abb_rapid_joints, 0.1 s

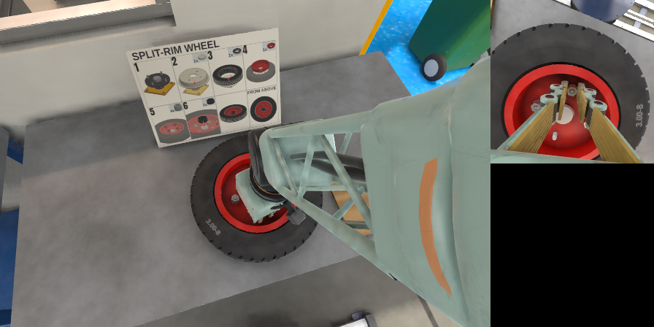R joints 18 23 127 0 30 165, 571 -179 893, 0 0 -100, 7 100 0, 21. Torso joints 6. Base. Camera 450 -39 1575, 35 -23 -91, -52 -85 1
MoveAbsJ [18.5,23.0,126.8,0.4,30.3,165.0], vmax, fine, tool0;
g_MoveTo 20.6;
Set_torso [6.3];
Set_base [0.0,0.0,0.0];

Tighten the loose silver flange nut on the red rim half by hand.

MoveAbsJ [18.5,22.9,126.9,0.4,30.0,164.9], vmax, fine, tool0;
g_MoveTo 35.6;
Set_base [0.0,-0.1,0.0];
